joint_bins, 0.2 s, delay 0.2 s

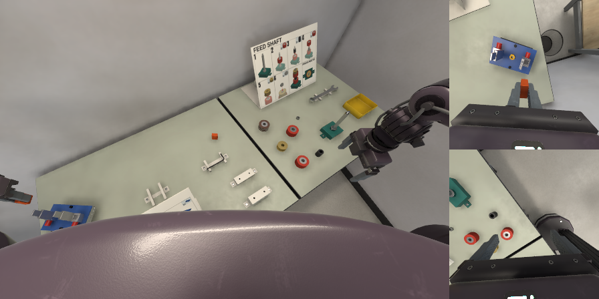R joints 122 88 -134 113 -79 -4 -156, 359 -421 194, 0 0 -100, -100 0 0, 110. L joints 64 107 -87 90 -67 7 83, 253 634 176, 0 1 -100, -16 99 1, 14. Torso joints 852. Base. Camera 118 0 725, 48 -1 -88, -1 -100 0

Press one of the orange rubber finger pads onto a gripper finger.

128 128 128 128 128 128 128 255 126 131 124 131 133 129 120 1 128 128 128 128
